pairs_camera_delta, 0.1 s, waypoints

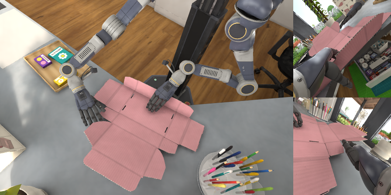R -243 77 867, 25 68 69, 42 56 -71, 28, tips 55 104 74, 26 141 100, 4 153 102, -17 145 98, -40 123 85. L 49 24 928, -28 63 72, 66 -42 63, 96, tips 15 12 123, 21 -106 124, 3 -109 124, -12 -106 121, -28 -101 104. Base. Camera 1554, 11 -51 -86

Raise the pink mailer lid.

R: position x=-1 y=+1 z=-1 rotation rx=-0.6 ry=+0.0 rz=-0.4 grip=+3 thumb thumb_x=+1 thumb_y=+0 thumb_z=+0 index index_x=+3 index_y=+5 index_z=-9 middle middle_x=-1 middle_y=+0 middle_z=+0 ring ring_x=+0 ring_y=+0 ring_z=+1 little little_x=+0 little_y=-1 little_z=+1 | L: position x=+0 y=+6 z=+11 rotation rx=+1.2 ry=+1.0 rz=-0.2 thumb thumb_x=+0 thumb_y=-1 thumb_z=+1 index index_x=+0 index_y=+1 index_z=+1 middle middle_x=+1 middle_y=+5 middle_z=+2 ring ring_x=+0 ring_y=+0 ring_z=+0 little little_x=+0 little_y=-3 little_z=-1 | base forward=+0 left=+0 turn_left=+0.0
